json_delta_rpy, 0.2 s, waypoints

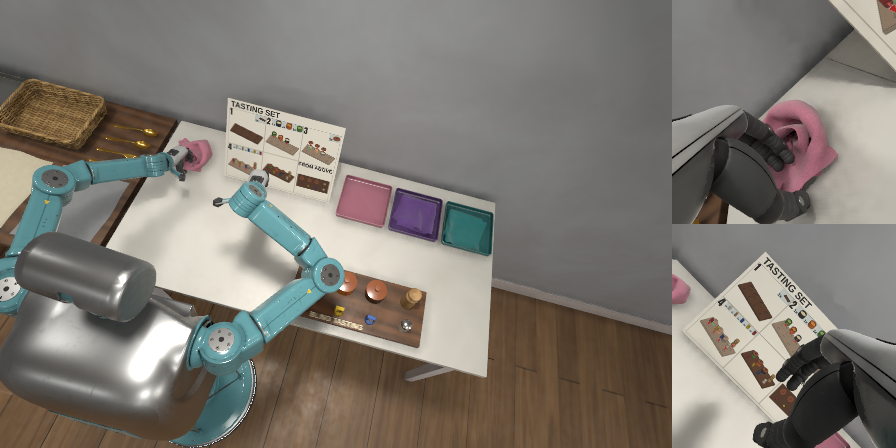R 548 -161 1063, 14 1 -99, 99 8 14, 50, tips 15 14 124, 21 79 125, 4 80 125. L 712 205 839, 17 0 -99, -99 -3 -17, 33, tips 15 -23 124, 21 -70 125, 5 -72 125. Base. Camera -8 -436 2051, 46 2 -89, 23 -97 10

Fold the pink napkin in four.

{"right": {"position": {"x": 1.0, "y": 0.3, "z": -0.2}, "rotation": {"roll": 0.1, "pitch": 0.0, "yaw": 0.0}, "thumb": {"thumb_x": 0.1, "thumb_y": -0.3, "thumb_z": 0.0}, "index": {"index_x": 0.0, "index_y": 0.1, "index_z": 0.0}, "middle": {"middle_x": 0.0, "middle_y": 0.1, "middle_z": 0.0}}, "left": {"position": {"x": 3.1, "y": 0.3, "z": -3.3}, "rotation": {"roll": 0.0, "pitch": 0.3, "yaw": 0.0}, "grip": 0.00, "thumb": {"thumb_x": 2.8, "thumb_y": -28.0, "thumb_z": -8.1}, "index": {"index_x": -0.5, "index_y": 19.1, "index_z": -4.9}, "middle": {"middle_x": 0.0, "middle_y": 11.9, "middle_z": -2.5}}, "base": {"forward": 0.1, "left": -0.4, "turn_left": 0.0}}
